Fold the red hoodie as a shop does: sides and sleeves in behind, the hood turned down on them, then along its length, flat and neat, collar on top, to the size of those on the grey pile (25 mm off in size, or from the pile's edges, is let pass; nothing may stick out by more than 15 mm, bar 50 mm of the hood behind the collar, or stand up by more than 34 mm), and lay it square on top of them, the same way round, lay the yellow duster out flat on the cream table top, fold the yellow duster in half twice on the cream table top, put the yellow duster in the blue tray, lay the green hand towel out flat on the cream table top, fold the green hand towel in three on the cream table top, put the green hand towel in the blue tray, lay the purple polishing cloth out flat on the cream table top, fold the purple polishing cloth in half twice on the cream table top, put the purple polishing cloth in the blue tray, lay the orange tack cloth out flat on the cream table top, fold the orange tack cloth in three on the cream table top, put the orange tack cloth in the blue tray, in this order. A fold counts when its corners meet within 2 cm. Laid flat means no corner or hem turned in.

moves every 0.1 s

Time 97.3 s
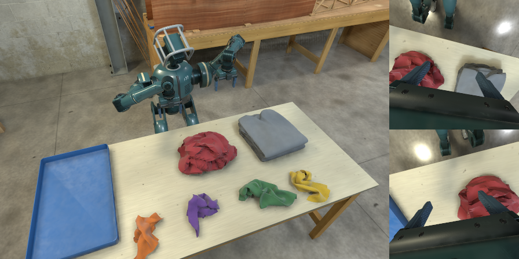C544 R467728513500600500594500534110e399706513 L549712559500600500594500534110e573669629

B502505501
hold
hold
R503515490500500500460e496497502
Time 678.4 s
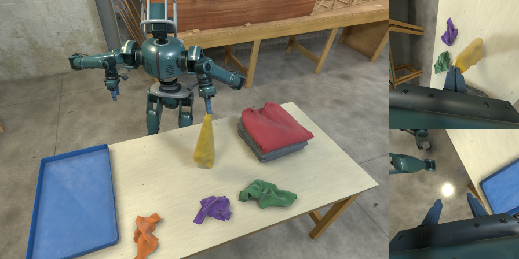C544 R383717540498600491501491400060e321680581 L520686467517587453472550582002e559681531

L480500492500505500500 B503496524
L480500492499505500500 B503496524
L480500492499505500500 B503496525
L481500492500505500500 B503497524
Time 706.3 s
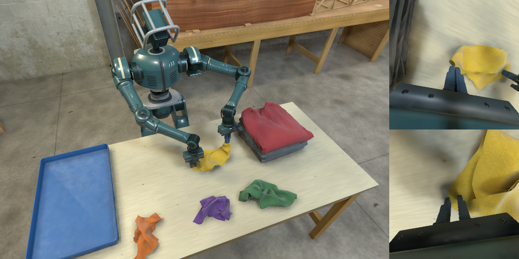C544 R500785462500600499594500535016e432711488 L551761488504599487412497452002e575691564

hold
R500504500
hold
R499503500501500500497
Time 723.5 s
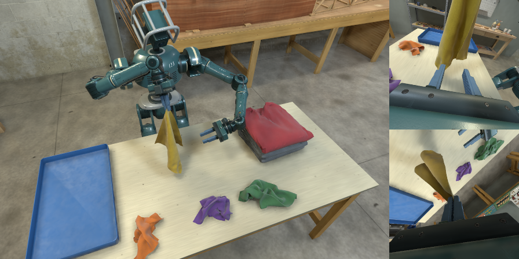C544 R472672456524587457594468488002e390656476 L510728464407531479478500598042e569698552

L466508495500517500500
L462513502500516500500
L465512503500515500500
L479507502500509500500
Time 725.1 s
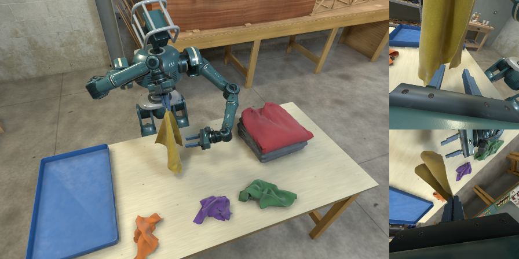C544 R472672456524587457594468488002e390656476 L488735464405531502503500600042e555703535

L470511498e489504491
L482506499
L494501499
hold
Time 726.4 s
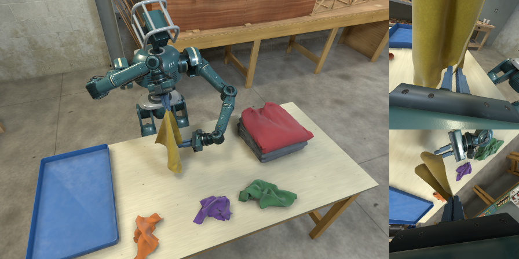C544 R472672456524587457594468488002e390656476 L480738463405531503503500600009e551704532

L500500500500500500495
hold
hold
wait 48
R496500497502504498500 L507497500500497495500
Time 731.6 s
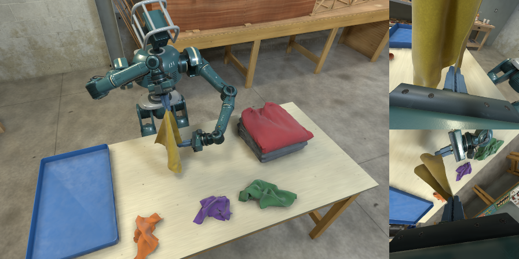C544 R472672456524587457594468488002e390656476 L480738463405531503503500600002e551704532

R493501493505508495500 L515494500499495489500
R492501492506510495500 L518492500499495487500
R492501492506510495500 L518491500499495488500
R491503492506510495500 L518490499499495488500
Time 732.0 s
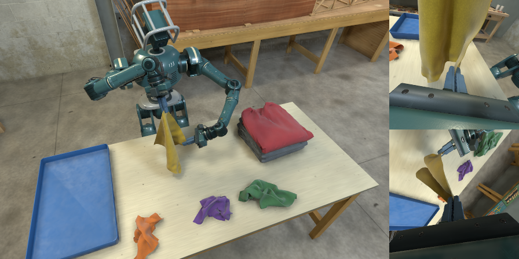C544 R468673453524589461589463472002e388657476 L487735463412548495495502600002e558695536

R489505491506509495500 L519489500499495487500
R489506491506509495500 L519488500499495487500
R490506491506510495500 L519488499499495487500
R490507491506510495500 L519486499499494487500
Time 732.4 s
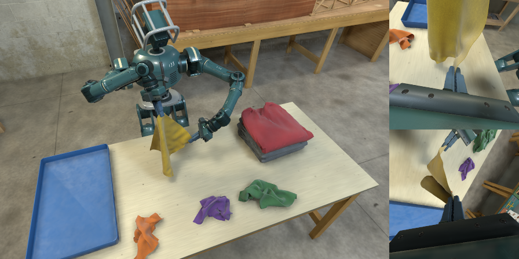C544 R464675449526590466581460456002e384660475 L495730463424564487488505599002e563684540

R490508491506509495500 L519485500499494488500
R490508492506509495500 L519484500499495488500e503472506
R490509492506510494500 L519483499499495487500
R491511493506510495500 L517481499499495487500
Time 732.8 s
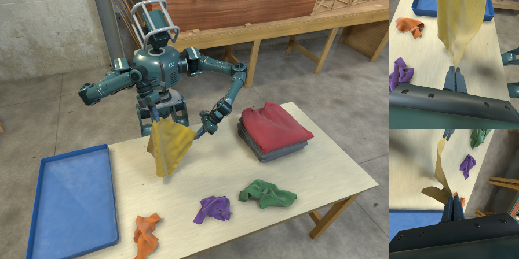C544 R460678445528591470571459443002e379665475 L503724463437575481481509598002e565672543

R493512494506510495500 L517480500499495487500
R494513494506509495500 L517480500499495487500
R494513494506509495500 L515480499500495488500
R496513494506510495500 L512479497500494487500
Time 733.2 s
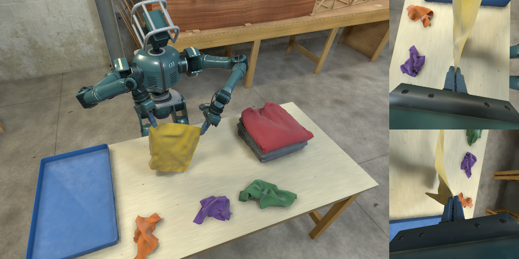C544 R457684442532592475557461428002e375669475 L511714463457587475475515596002e564662546

R498513495506510495500 L511479497499494487500
R498512496506509495500 L510480497499495488500
R499512496506509495500 L511481496499495487500
R500511495506510495500 L509482495499495487500
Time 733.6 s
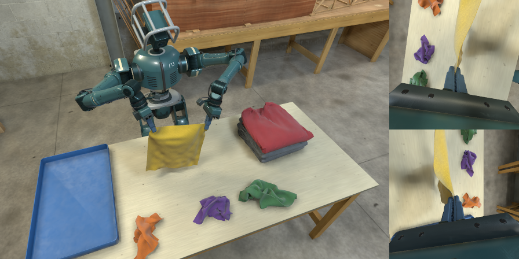C544 R456690440535591479543464417002e373673475 L516705461477593472470521593002e560652545

R501510495506510495500 L508482495499495487500
R502509496506509494500 L508483496499495487500
R502509496506508495500 L507484497499495489500
R501506498503505497500 L505490498499497493500e490487499
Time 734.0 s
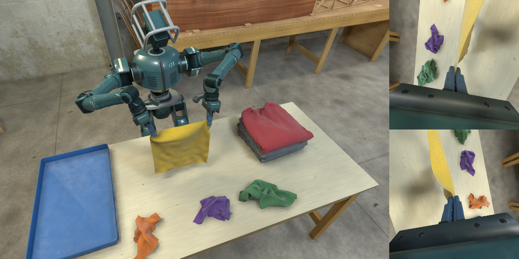C544 R456694438540590483528470409002e372676475 L519697460497595469468528590002e554644544

R501502499501502499500
hold
L500500500500500500500
hold
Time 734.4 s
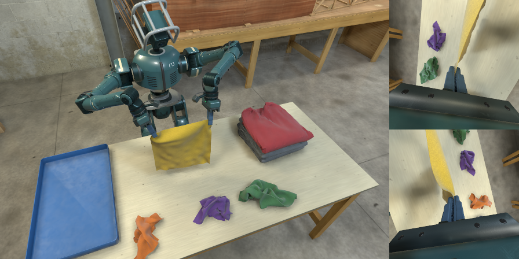C544 R457695438540590483526471408002e372677475 L520696459499595469468529590002e553643544

hold
hold
hold
hold
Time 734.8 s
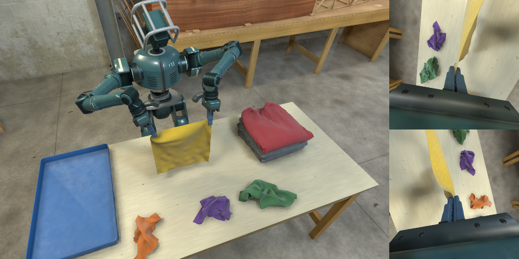C544 R457695438540590483526471408002e372677475 L520696459500595469468529590002e553643544

hold
hold
hold
hold
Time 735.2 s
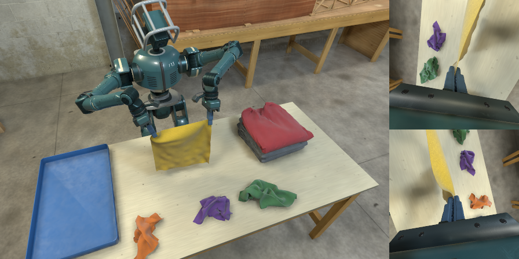C544 R457695438540590483526471408002e372677475 L520696459500595469468529590002e553643544

hold
hold
hold
hold
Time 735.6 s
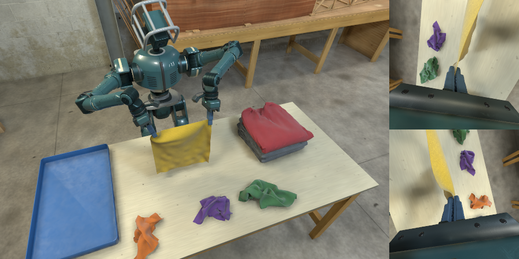C544 R457695438540590483526471408002e372677475 L520696459500595469468529590002e553643544

hold
hold
hold
hold
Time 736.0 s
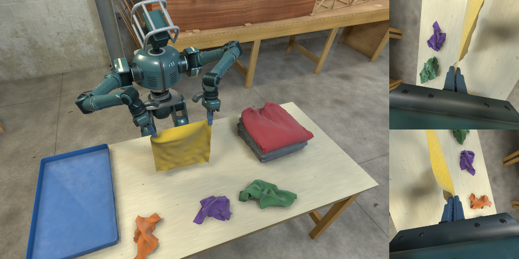C544 R457695438540590483526471408002e372677475 L520696459500595469468529590002e553643544

hold
hold
hold
hold
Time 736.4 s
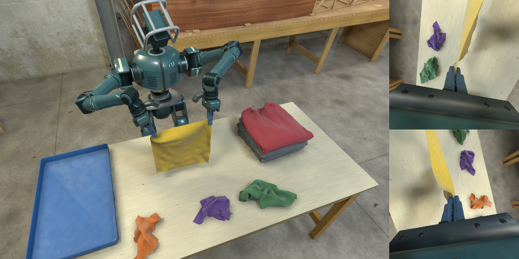C544 R457695438540590483526471408002e372677475 L520696459500595469468529590002e553643544

hold
hold
hold
hold
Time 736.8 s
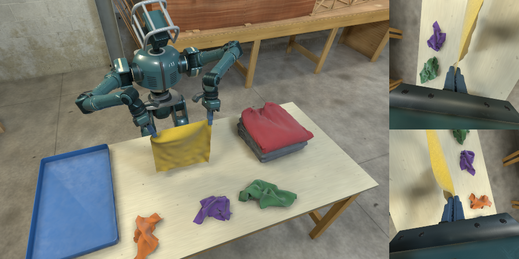C544 R457695438540590483526471408002e372677475 L520696459500595469468529590002e553643544

hold
hold
R503505490498500500500 L503505490498500499500
R506511480496499501500 L506509479497500499500
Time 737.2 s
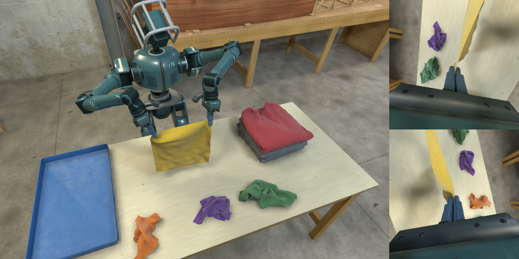C544 R457695436540590481526469408002e373677475 L520697458500595468468531590002e553643543

R508514476495499501500 L507512475496501499500
R508513475494499501500 L508511475495501498500
R507511477494499501500 L508510477495500498500
R506512477495499501500 L507510476495500498500
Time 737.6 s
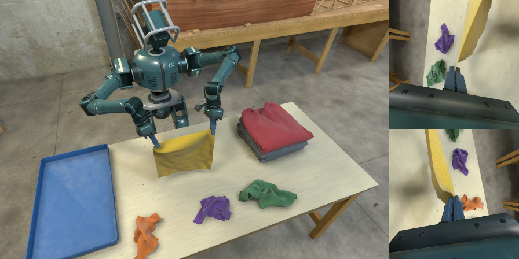C544 R461701426539589475528463411002e377679473 L524702447502592462469537588002e550648538

R507513476495499500500 L507511475496501498500
R507514478495499500500 L507512478496500499500
R503517492 L502517492497500499500
R497522507 L498522508
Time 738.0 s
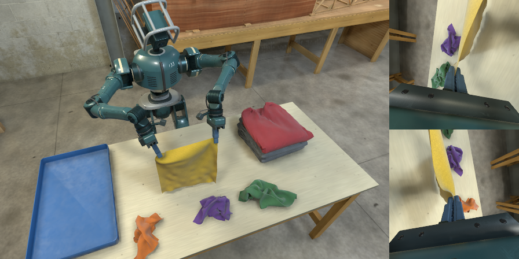C544 R463707417539587471530458414002e381681473 L526707439504590458470542586002e549652533

R495524513 L496524514
R495524514 L495524514e507500506
R495523516 L494524516
R494521520 L492520519501500501500
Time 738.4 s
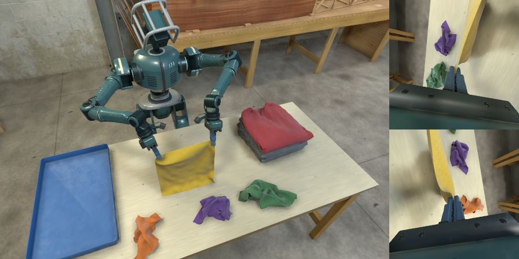C544 R461717423539587471529458414002e374687474 L524718444504590457471542586002e552653536

R494521523501500501500 L492519520
R493521523502500501500 L494519521
R493521522 L494520522501500500500
R493520521501500500500 L494519522502500501500
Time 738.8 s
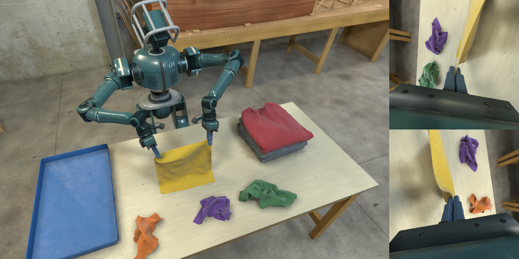C544 R458728434539588472530459414002e367691477 L521728455504591458470541586002e555653539

R492519520 L493519522
R493520521501500500500 L493521522e509510505
R493520521502500500500e488504506 L493521522501500500500
R493519521 L494521522
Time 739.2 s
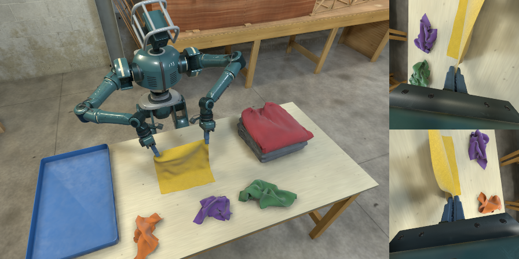C544 R454737444538588473530461413002e361694480 L517737465503591459470540587002e558656541

R493518520501500501500 L493520521501500500500
R493520521 L492521521502500501500e507514501
R492520522 L493521521e510519503
R493520522501500500500 L494520522501500500500
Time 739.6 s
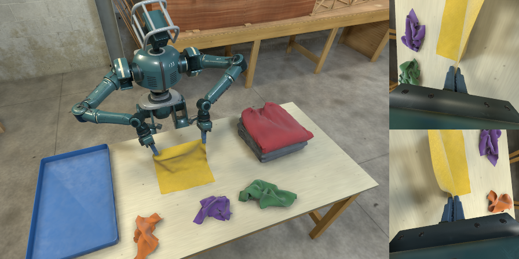C544 R451746453538589474530462413002e357697483 L514746474502592461470538588002e562662542

R493520521502500501500 L493519522502500500500
R493520522502501503500 L492519522503500500500
R493520523502501503500 L493520522503499500500
R493519522502501503500 L494520522503499500500e503517499
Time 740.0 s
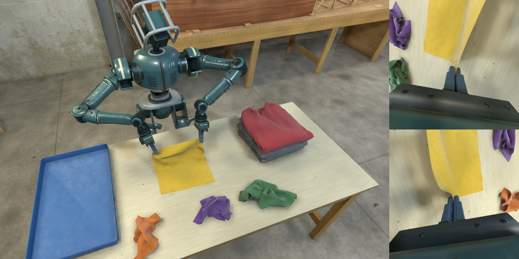C544 R448754463535591476530465411002e354700485 L511755484502593464470535589002e563666542

R493520522502501503500 L494520522503500500500e505522501
R493520522502500503500 L493520522503500500500
R492519523502500503500 L492519523503500500500
R491518522502501503500 L492518523503500499500
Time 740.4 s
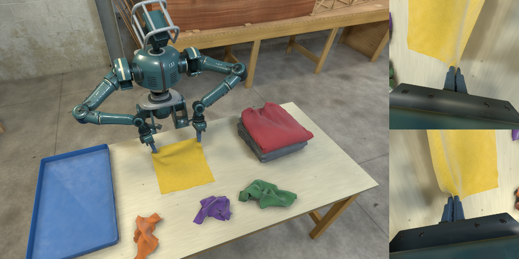C544 R444763473530593478531469410002e353704487 L507763494503595469469531590002e564674542

R492519521502501503500 L493519522503499499500
R493521521502501503500 L493520522503499500500
R494521522502501503500 L493520522503500500500
R494519521502500503500e500506502 L493519521502500500500e500520500
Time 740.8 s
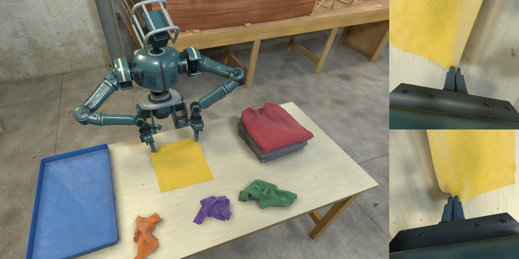C544 R441772482526595480531473409002e353708489 L504772503504596473469527591002e563681540

R494519518501500503500 L494519519502500500500e502524503
R495519515501501502500 L495517517502500500500
R496518514501501502500 L496516514502499499500
R496515512500501502500 L495516512
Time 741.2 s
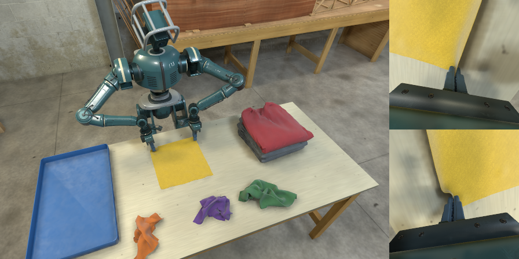C544 R439780489522596482531475408002e354712490 L502780511504597476469525592002e563689540

R497509507 L497510507
R499503503501500501500
L500500501
hold
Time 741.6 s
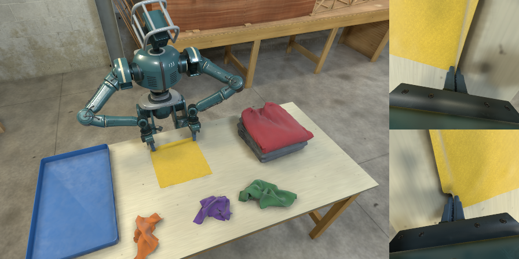C544 R438782491521596482531476408002e354713490 L501782513505597476468525592002e562692540

hold
hold
R499500503501500500528 L500499502501500500528
R498499506502500501500 L499499504502501500500
R498499507502500501500 L498498504503501501500
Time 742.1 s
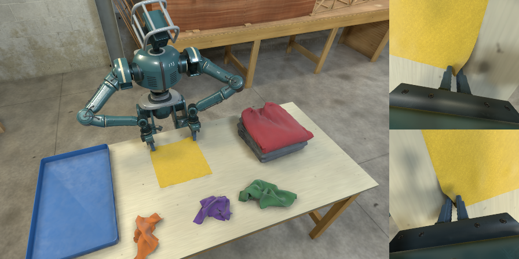C544 R437782493520597484531478408016e354713490 L501782514504597478469522592017e562691540

R499498507502500501500 L498498505
R496498512503500502500 L497498510503500501500
R495497516503500503500 L496498516504500501500
R494497518504500503500 L495497518504500501500
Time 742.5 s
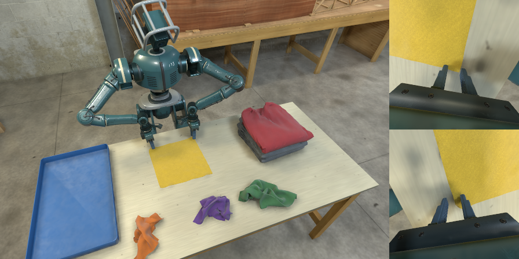C544 R436781499517598488532483407030e354714491 L499781519502598482469517593030e563691540

R495496517504500503520 L495496517504500501520
R498489509502501503500 L497488507504500501500
R501480501501501503500 L500480497
R502476495501500502500 L502476494502500501500
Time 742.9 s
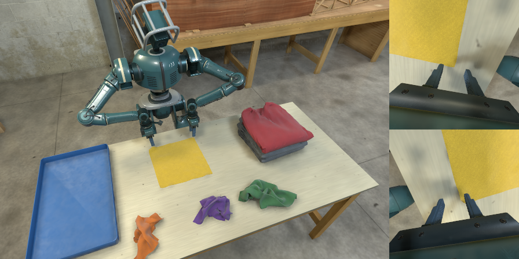C544 R435776502513599491532487406048e355713489 L498776522501599487469513594050e564688541

R502475495502500502500 L502476495502500501500e503478502
R501475494502500503500 L501476495
R502475493 L501476495502500500500
R502476494501500502500 L502476495
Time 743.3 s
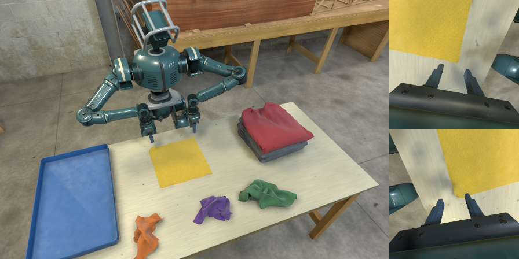C544 R436765499510599493532490406050e357708486 L499765519500599489468510594050e565679543

R502478495501500502500 L501477495502500501500
R501487497 L501485497
R500496499
hold
hold
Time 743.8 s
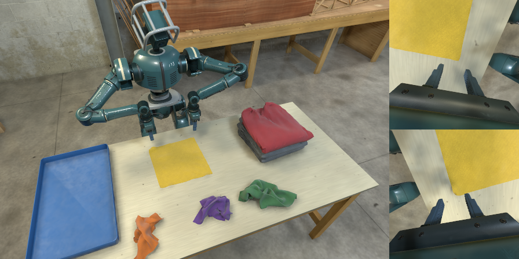C544 R436759498508599494532491406050e358705484 L499758518499600491468508595050e566675544

L504506484501500500540
L509511469502499499540
L510512464503499499540
L508511464503499500540e492502488
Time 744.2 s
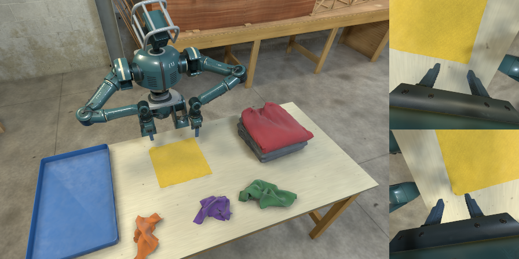C544 R436759498508599494532491406050e358705484 L502762507500600494468506594069e564677541

L509510464502499500540
L509511464502499500500
L508512465503499500500
L507512468502499500500
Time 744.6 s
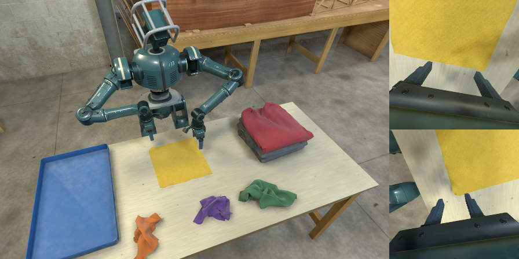C544 R436759498508599494532491406050e358705484 L506767493500600498466502594101e559680535

L505515478
L503519488500500499500
L502521492
L503523493
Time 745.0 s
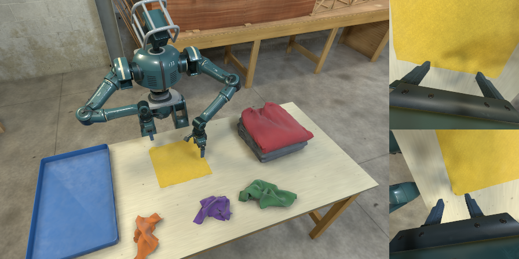C544 R436759498508599494532491406050e358705484 L508775484501600500466500594109e555685531

L503523494
L503521494
L501513496
hold
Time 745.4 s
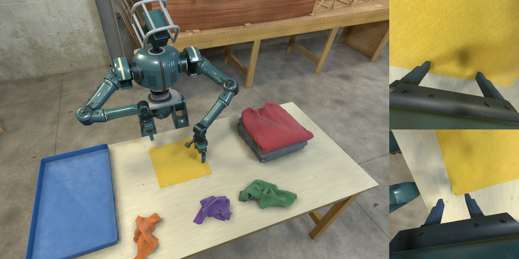C544 R436759498508599494532491406050e358705484 L509784482501600500466500594109e553691530

hold
hold
L501500500
hold
L501500500
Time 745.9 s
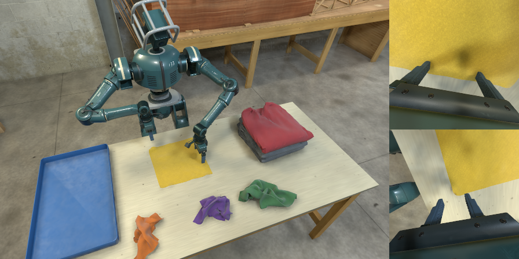C544 R436759498508599494532491406050e358705484 L509784482501600500466501594109e553691530

hold
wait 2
L500500500500500501500
L500502500
L500503500
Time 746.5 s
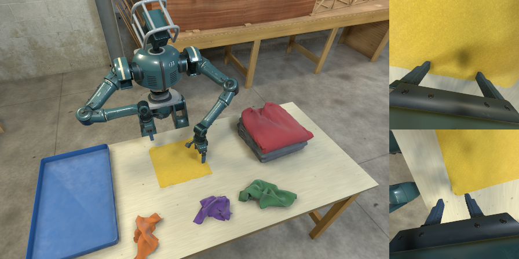C544 R436759498508599494532491406050e358705484 L509784482500600500466500594109e553691530

L500503501
L502503501
L507503502
L511503503
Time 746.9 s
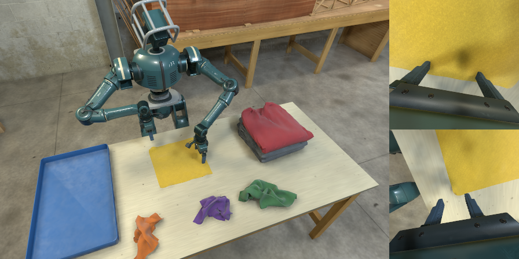C544 R436759498508599494532491406050e358705484 L510785482500600500466500594109e554691531

L513503503
L513503503
L513503503
L513503504
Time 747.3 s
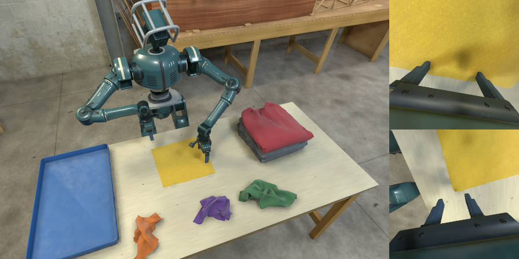C544 R436759498508599494532491406050e358705484 L515785483500600500466500594109e557691533

L513503504
L510503503
hold
hold
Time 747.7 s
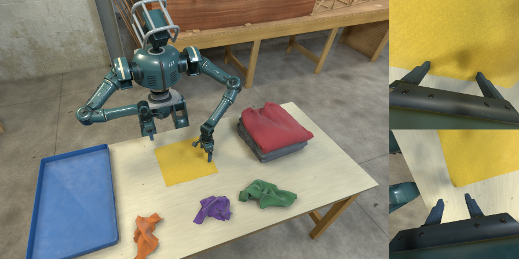C544 R436759498508599494532491406050e358705484 L519785484500600500466500594109e558691535

hold
R503508495501500502460 L502496501
R506516491503500503460 L502489501
R507519491503499504460 L501485500
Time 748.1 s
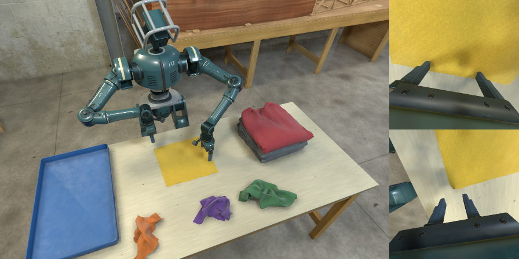C544 R438763495505600496533495406036e360706484 L519781484500600500466500594109e559689536

R506519491503499504460 L500484500501499500500
R506519491503499503500 L501484499
R506518492502499502500 L501485500500500500460
R504518495501500502500 L498486507500500500460
